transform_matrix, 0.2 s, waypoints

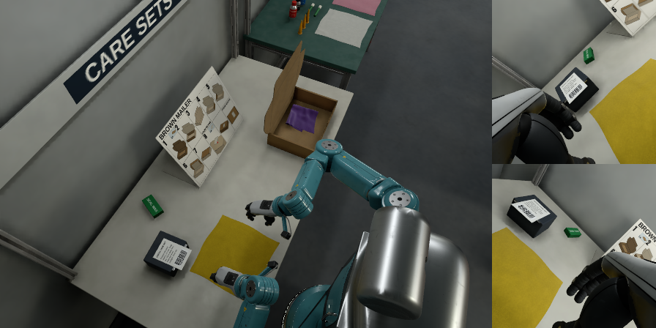R 458 -113 163, 0 0 -100, 100 0 0, 38, tips 16 20 124, 21 73 126, 4 73 125. L 461 117 161, 1 0 -100, -100 0 -1, 38, tips 15 -20 124, 21 -73 125, 4 -73 125. Base. Camera 325 299 1228, 22 -48 -85, -91 -42 0
right matrix: -0.005 1.000 0.003 0.458 1.000 0.005 0.003 -0.113 0.003 0.003 -1.000 0.163; gripper: 0.038; thumb: 0.016 0.020 0.124; index: 0.021 0.073 0.126; middle: 0.004 0.073 0.125
left matrix: -0.004 -1.000 0.005 0.461 -1.000 0.004 0.001 0.117 -0.001 -0.005 -1.000 0.161; gripper: 0.038; thumb: 0.015 -0.020 0.124; index: 0.021 -0.073 0.125; middle: 0.004 -0.073 0.125
base: 0.000 0.000 0.000

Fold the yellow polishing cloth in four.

right matrix: -0.005 1.000 0.003 0.482 1.000 0.005 0.003 -0.108 0.003 0.003 -1.000 0.102; gripper: 0.040; thumb: 0.016 0.019 0.124; index: 0.021 0.074 0.126; middle: 0.004 0.074 0.126
left matrix: -0.004 -1.000 0.005 0.488 -1.000 0.004 0.001 0.100 -0.001 -0.005 -1.000 0.100; gripper: 0.040; thumb: 0.015 -0.019 0.124; middle: 0.004 -0.074 0.125
base: 0.000 0.001 0.000
